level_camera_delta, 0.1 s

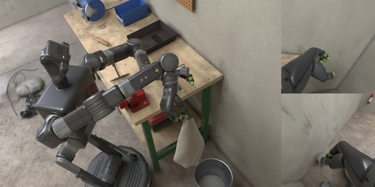R 34 825 557, 51 81 -29, -68 17 -71, 0, tips 17 40 125, 20 50 126, 2 48 126, -12 47 122, -28 49 110. L 81 1010 874, 58 47 -66, -81 22 -55, 44, tips 15 -17 124, 21 -76 125, 4 -76 125, -13 -76 121, -28 -79 109. Camera 2144, -12 76 64, 99 16 0

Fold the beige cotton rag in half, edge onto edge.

R500500500500500500501t502531484i500483492m503490495l500500500 L485488449493507491500t500500500i500499500m500499501l499501501
